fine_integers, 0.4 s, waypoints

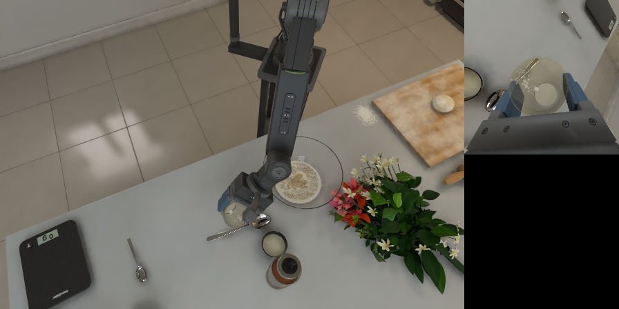R 545 5 144, 54 -41 -74, 5 -86 52, 67. Camera 748 107 900, -42 -20 -89, -37 93 -3
54484,481,14418,25219,2705,7182,6747

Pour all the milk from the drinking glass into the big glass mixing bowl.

60363,-2161,12809,25834,-730,9129,5822
